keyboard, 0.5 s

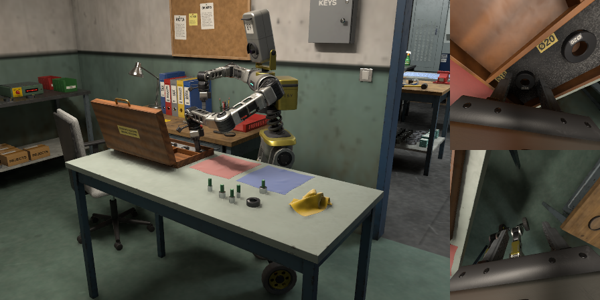R -136 508 2412, 0 100 -1, -4 1 100, 68. L -153 649 2043, 12 99 1, 1 -1 100, 51. Base. Camera 680, 0 30 95, 100 1 0

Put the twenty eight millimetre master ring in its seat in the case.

L> a1 r16 s1 x3
